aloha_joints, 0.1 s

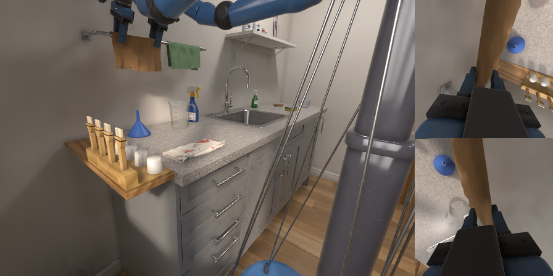R joints -16 73 47 -7 -95 -77, 804 -32 1353, 44 1 -90, 90 1 44, 36. L joints -7 69 58 -3 -101 -84, 803 143 1353, 44 1 -90, -90 -1 -44, 36. Torso joints 829. Base. Camera -110 573 1199, 64 -70 -31, -74 -68 1
[-0.117, 1.196, 1.017, -0.058, -1.758, -1.468, 0.39, -0.285, 1.282, 0.821, -0.120, -1.656, -1.336, 0.39, 0.829, 0.000, 0.000, 0.000]

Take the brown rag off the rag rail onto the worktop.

[-0.117, 1.191, 1.011, -0.057, -1.750, -1.466, 0.38, -0.285, 1.280, 0.814, -0.120, -1.649, -1.336, 0.38, 0.828, 0.000, 0.000, 0.000]
